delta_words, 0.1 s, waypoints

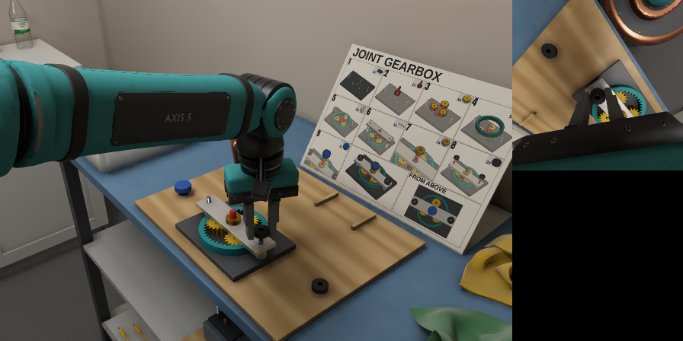R 5 509 659, 0 100 0, -98 0 -22, 27. Camera 591, 0 51 86, 100 1 0

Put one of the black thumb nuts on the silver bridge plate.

R down 12 tipaway 0 close 10
